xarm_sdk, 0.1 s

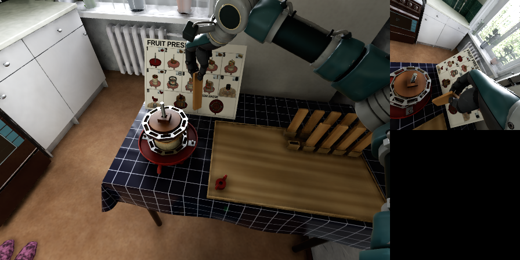R 611 10 292, 1 1 -100, 78 63 1, 5, tips 15 36 124, 23 56 125, 5 54 125, -10 43 56, -22 42 51. Base. Camera 132 0 600, 65 3 -76, 4 -100 0
arm.set_servo_cartesian([611.2, 10.4, 291.7, 179.2, 0.1, 128.9])
arm.set_gripper_position(40)
arm.move_thumb(15.2, 35.5, 124.1)
arm.move_index(23.2, 55.8, 124.9)
arm.move_middle(5.4, 54.3, 125.3)
arm.move_ring(-10.0, 43.0, 55.9)
arm.move_little(-21.9, 41.7, 51.1)
base.move(0.0, 0.0, 0.0)

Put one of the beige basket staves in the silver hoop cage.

arm.set_servo_cartesian([615.6, 72.5, 301.3, 178.8, 0.2, 135.2])
arm.set_gripper_position(0)
arm.move_thumb(15.6, 55.6, 116.1)
arm.move_index(21.4, 46.1, 121.2)
arm.move_middle(5.0, 43.4, 120.2)
arm.move_ring(-10.1, 43.3, 55.8)
arm.move_little(-21.4, 41.7, 51.0)
base.move(0.1, 0.0, 0.0)
